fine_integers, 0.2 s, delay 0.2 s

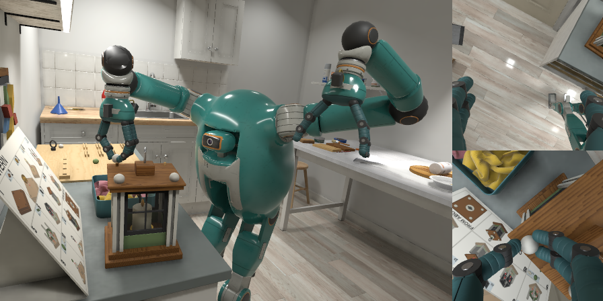R 541 -12 230, 0 0 -100, -40 92 0, 14, tips 0 -16 145, 12 14 146, -12 16 146. L 325 453 338, 30 0 -95, 0 -100 0, 126, tips 0 75 145, 12 -74 147, -12 -74 147. Base. Camera 979 669 451, -78 -58 -23, -62 78 10
54138,-1170,22985,-6369,30751,71,1356,0,-1555,14521,1152,1376,14617,-1152,1646,14642,32490,45274,33839,31031,-6,4724,12610,0,7514,14545,1151,-7407,14654,-1152,-7407,14654,0,0,0

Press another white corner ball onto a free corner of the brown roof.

54100,-1141,22016,-6377,30750,73,0,0,-589,14171,1152,820,14391,-1152,709,14338,32493,45272,33841,31032,-7,4724,12610,0,7515,14544,1151,-7407,14654,-1152,-7407,14654,7,23,-2
